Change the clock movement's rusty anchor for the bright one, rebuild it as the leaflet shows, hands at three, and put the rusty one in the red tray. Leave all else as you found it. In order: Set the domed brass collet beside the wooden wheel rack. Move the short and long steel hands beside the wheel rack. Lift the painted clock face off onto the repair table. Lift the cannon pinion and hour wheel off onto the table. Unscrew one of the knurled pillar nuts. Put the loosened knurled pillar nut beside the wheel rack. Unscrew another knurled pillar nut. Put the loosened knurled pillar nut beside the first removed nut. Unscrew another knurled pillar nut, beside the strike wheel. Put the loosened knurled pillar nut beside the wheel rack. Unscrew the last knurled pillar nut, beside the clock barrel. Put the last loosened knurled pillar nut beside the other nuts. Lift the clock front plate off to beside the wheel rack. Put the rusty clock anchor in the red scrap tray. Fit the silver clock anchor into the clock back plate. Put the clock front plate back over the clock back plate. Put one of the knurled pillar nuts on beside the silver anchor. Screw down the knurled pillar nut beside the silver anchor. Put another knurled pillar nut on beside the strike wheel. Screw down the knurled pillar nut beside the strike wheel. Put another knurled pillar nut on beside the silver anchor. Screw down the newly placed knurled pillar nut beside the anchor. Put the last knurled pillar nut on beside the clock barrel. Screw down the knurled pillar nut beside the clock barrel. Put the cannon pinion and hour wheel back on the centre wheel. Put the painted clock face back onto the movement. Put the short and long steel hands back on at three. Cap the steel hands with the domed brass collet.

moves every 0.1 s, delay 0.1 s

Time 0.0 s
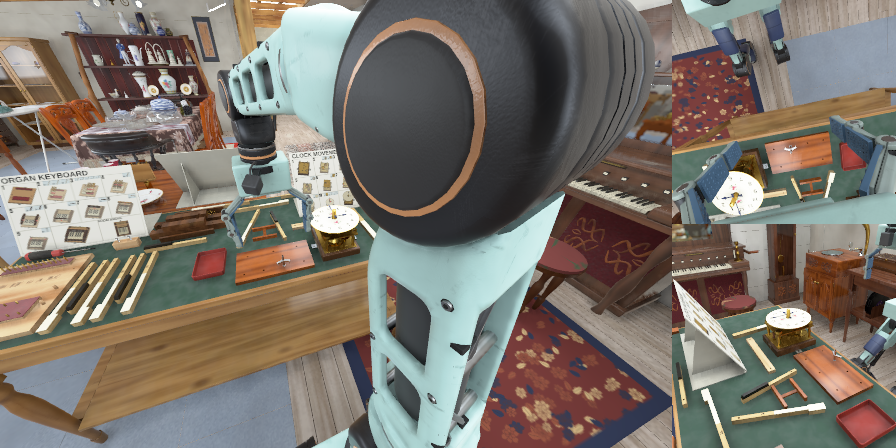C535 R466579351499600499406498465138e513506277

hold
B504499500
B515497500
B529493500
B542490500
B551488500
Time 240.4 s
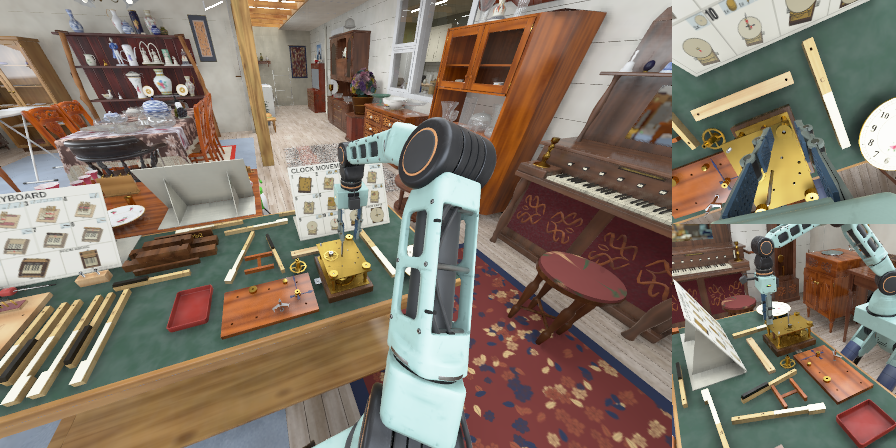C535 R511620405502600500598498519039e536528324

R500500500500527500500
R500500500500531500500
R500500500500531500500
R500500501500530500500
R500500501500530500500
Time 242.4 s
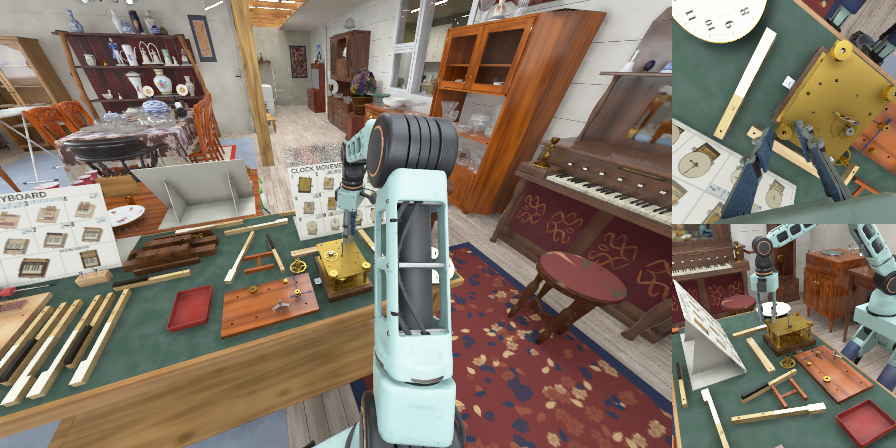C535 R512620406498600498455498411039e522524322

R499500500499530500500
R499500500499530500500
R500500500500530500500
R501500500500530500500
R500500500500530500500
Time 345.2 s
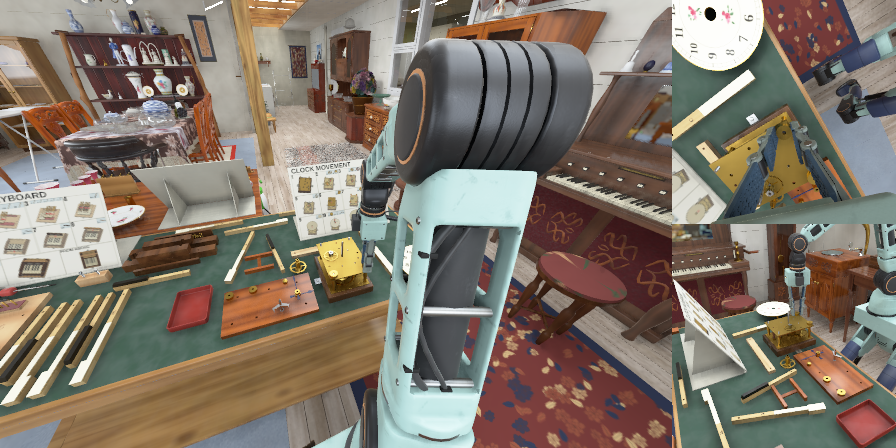C535 R522621372500600499509499400025e523509294

R500500500500461500500
R500500500500461500500
R500500500500461500500
R500500500500461500500
R500500500500461500500
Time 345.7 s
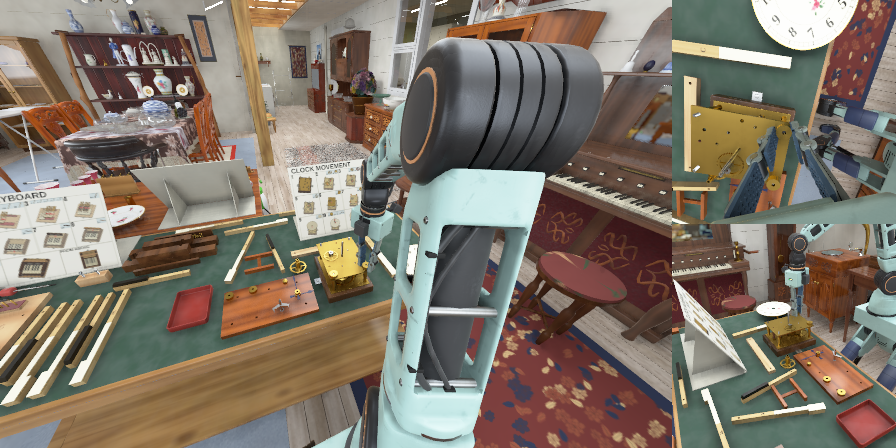C535 R522621371501600499569499427025e525509294

R500500500501465500500
R500500500501481500500
R500500500500494500500
hold
hold
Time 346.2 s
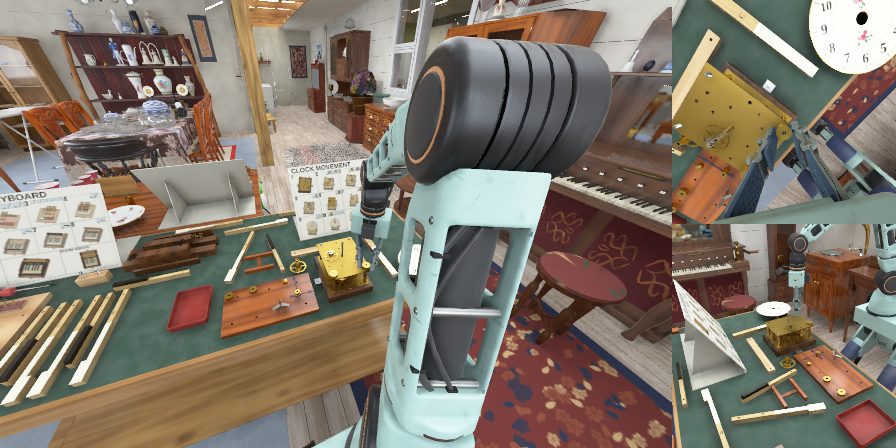C535 R522621371501600500594499467025e526509294

hold
R500499500
hold
R500500500
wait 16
R500500500500500500515
R500500500500500500514
hold
hold
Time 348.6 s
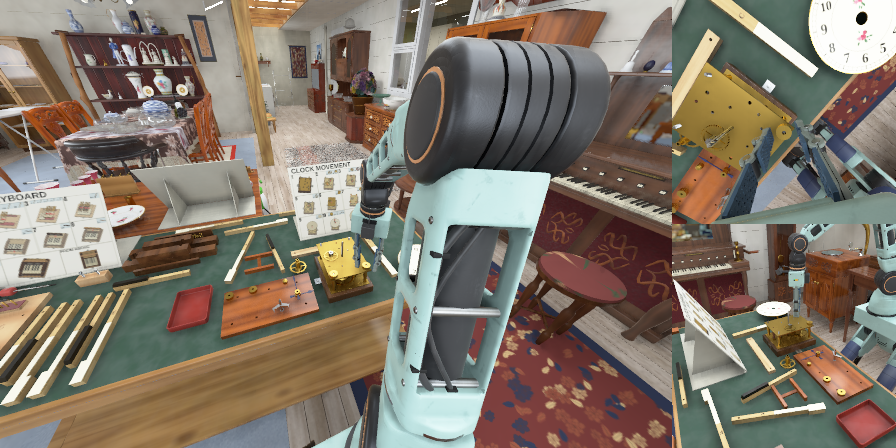C535 R522621371501600500594499467039e526509294

hold
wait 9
R500500500500505500500
R500500500500517500500
R500500500500526500500
R500500500500530500500
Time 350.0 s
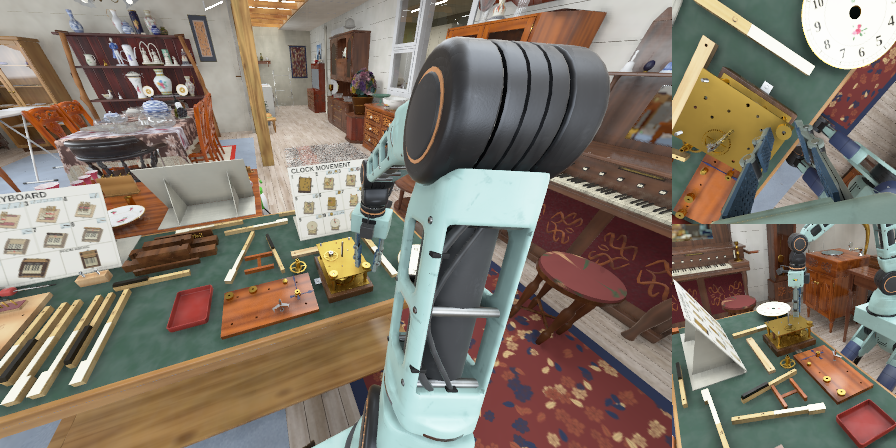C535 R522621371501600499592499460039e525509294

R500500500500531500500
R499500500500530500500
R500500500500530500500
R500500500500530500500
R501500500500530500500
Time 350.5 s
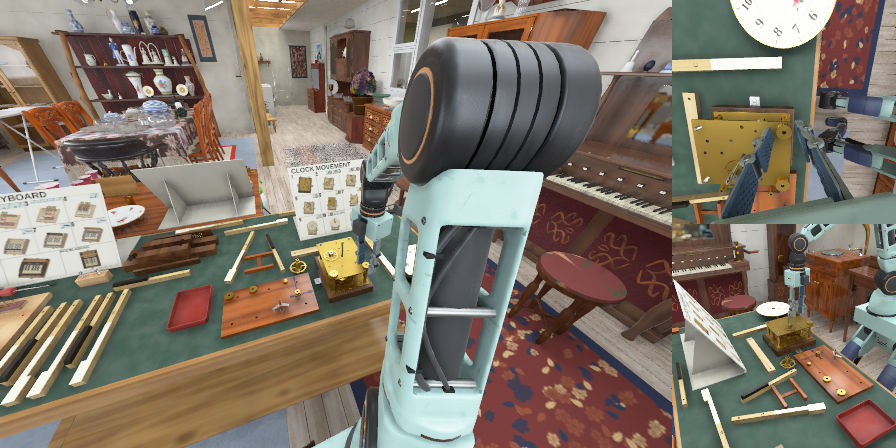C535 R522621371501600499551499414039e524509294

R500500500500530500500
R500500500500530500500
R500500500500530501500
R500500500500530501500
R500500500500530500500
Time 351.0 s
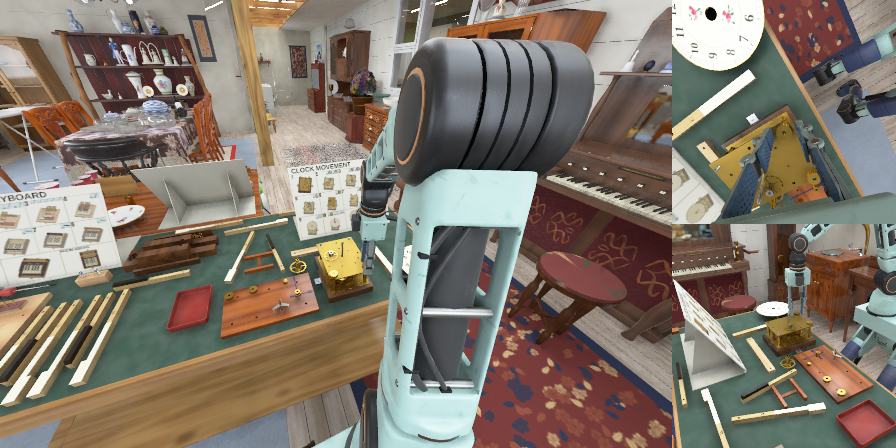C535 R523621372499600499495499400039e523509293

R500500500500530500500
R500500500500530500500
R500500500500530500500
R499500501500530500500
R500500501500530500500
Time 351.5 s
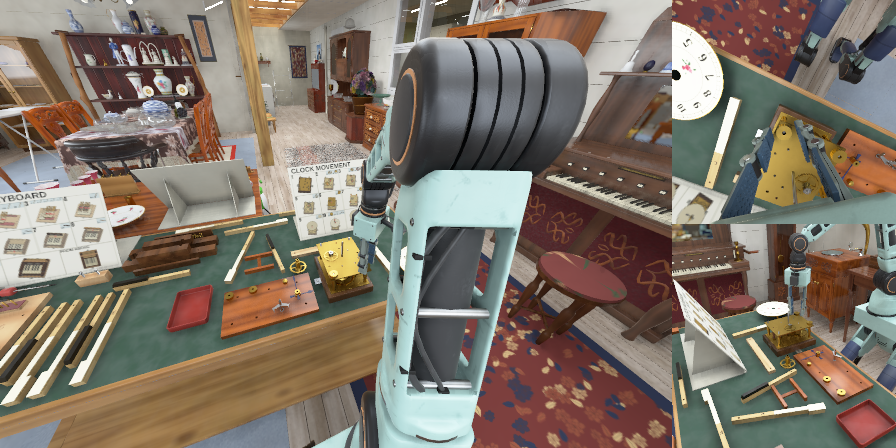C535 R523621372499600500446499416039e522509293

R500500500500531500500
R500500499500531500500
R500500500500530501500
R500500500500530501500
R501500500500530500500
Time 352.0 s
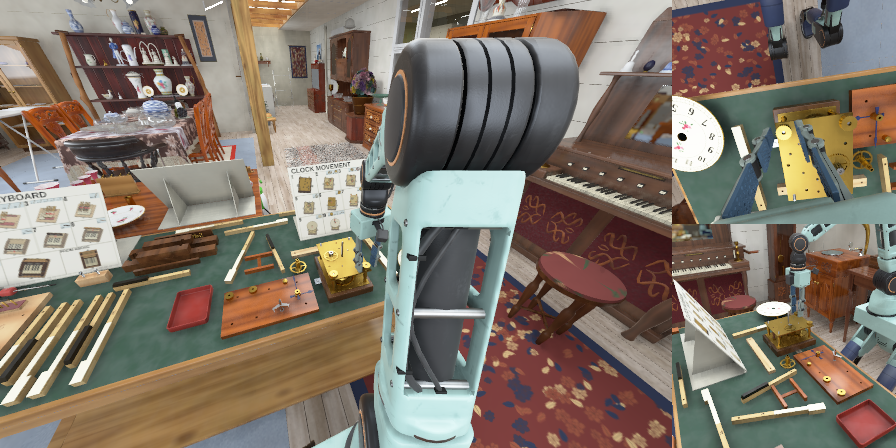C535 R523621371498600501406498465039e521509293

R500500500500530500500
R500500500500530500500
R500500500500530500500
R500500500500525500500
R500500500500513500500
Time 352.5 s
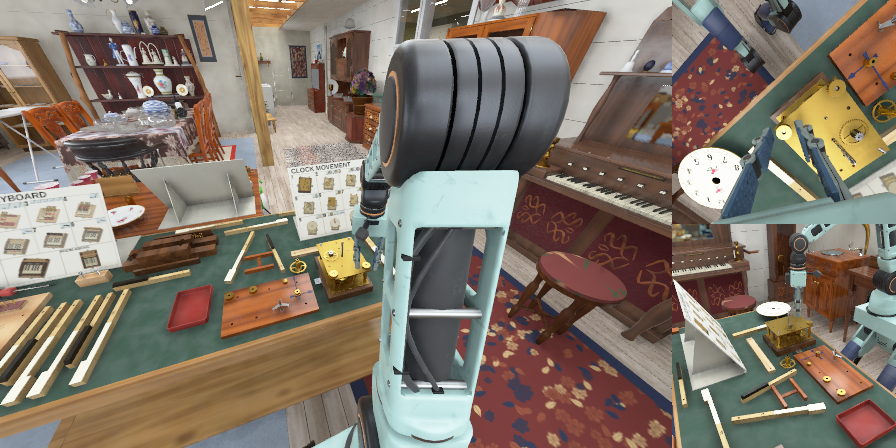C535 R523621371499600501401498516039e519509293

R499500500500504500500
hold
hold
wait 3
R500500501500500500461
hold
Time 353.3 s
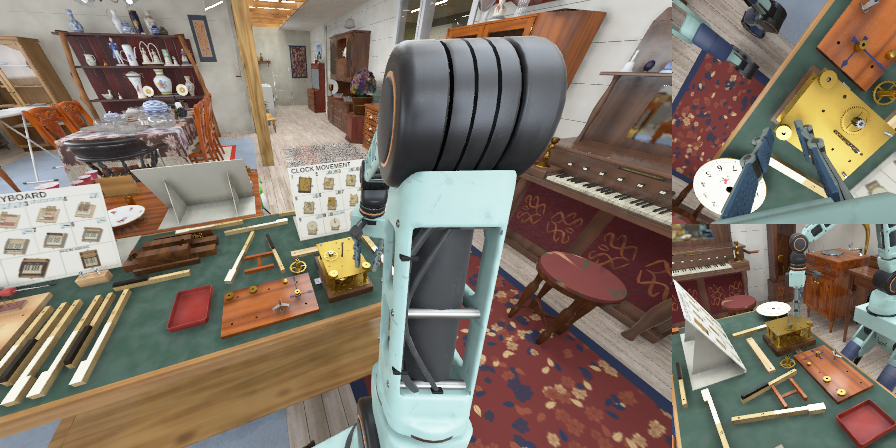C535 R523621371499600502406498533039e519509293

hold
R500500500
hold
hold
hold
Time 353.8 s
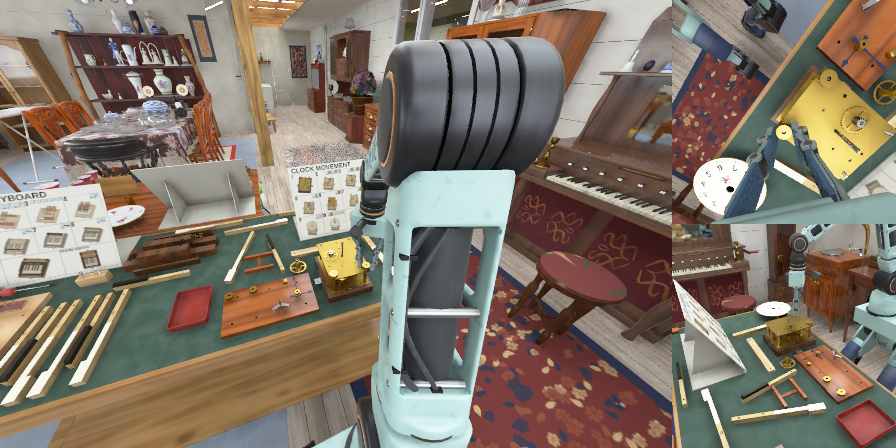C535 R524621371499600502406498533025e519509293

hold
hold
hold
hold
hold
hold
hold
R500500500
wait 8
R500500500500494500500
R500500500500478500500
R500500500500465500500
R500500500500462500500
R500500500500461500500
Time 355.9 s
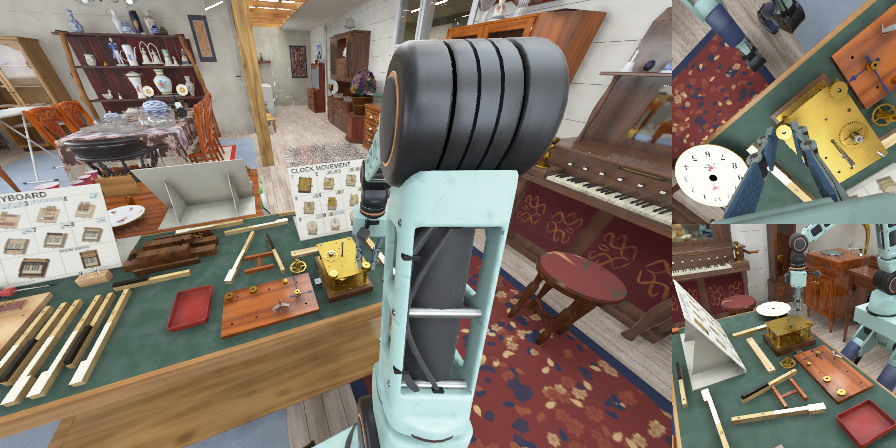C535 R524621371498600501400498504025e520509293

R500500500500461500500
R500500500500461500500
R500500500500461500500
R500500500500461499500
R500500500500461499500
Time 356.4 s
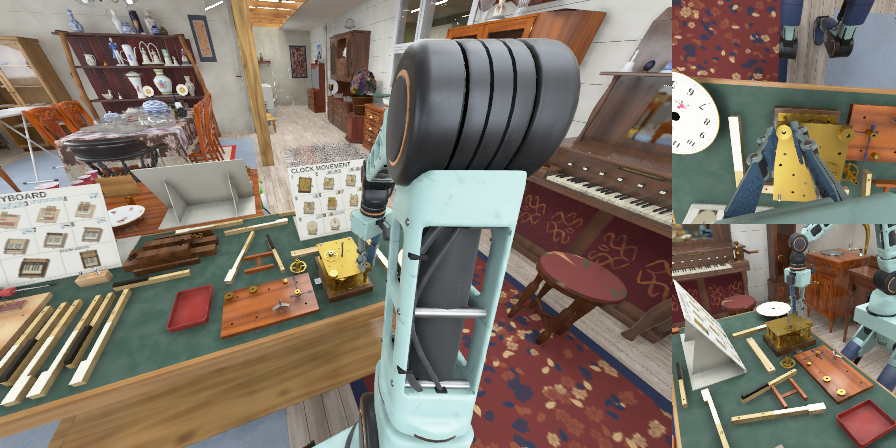C535 R523621372498600500424498435025e521509293

R500500500500461500500
R500500500500461500500
R500500500500461500500
R500500500500461500500
R500500500500461499500
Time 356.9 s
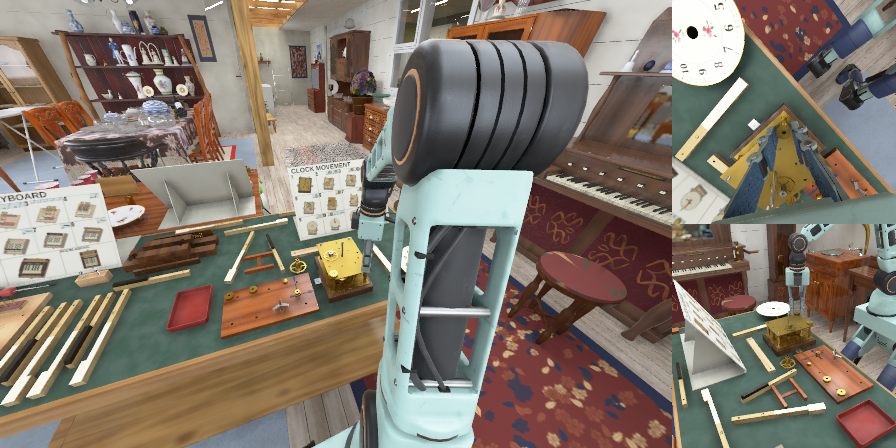C535 R523621372499600499481498402025e523509294

R500500500501461499500
R500500500500461500500
R500500500500461500500
R500500500500461500500
R500500500500461500500
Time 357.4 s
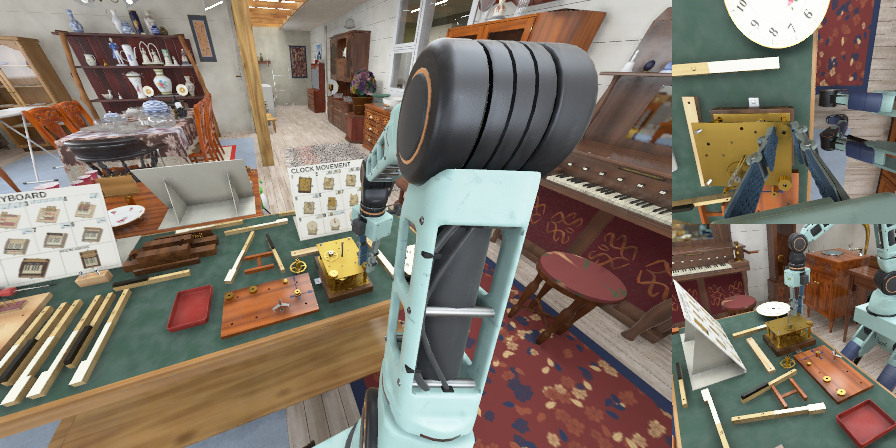C535 R522621371501600499558499419025e524509294

R500500500500461500500
R500500500500467500500
R500500500500483500500
R500500500500495500500
hold
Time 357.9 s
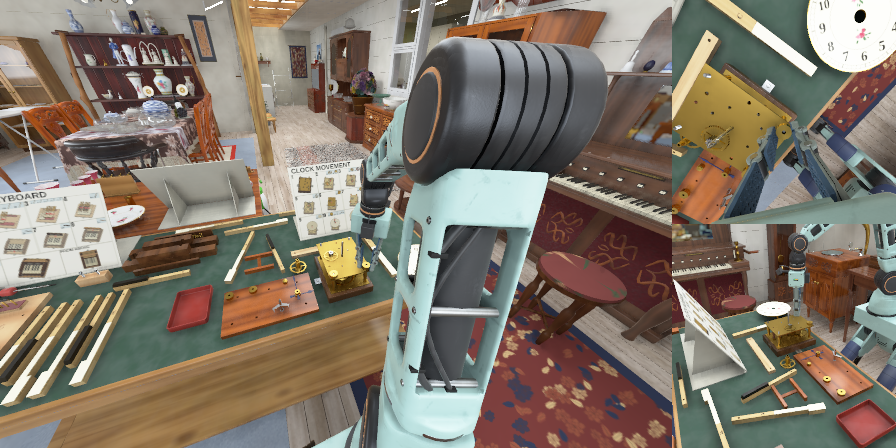C535 R522620371501600499594499466025e525509294

hold
hold
R500499500
hold
R500500500
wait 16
R500500500500500500515
R500500500500500500514
hold
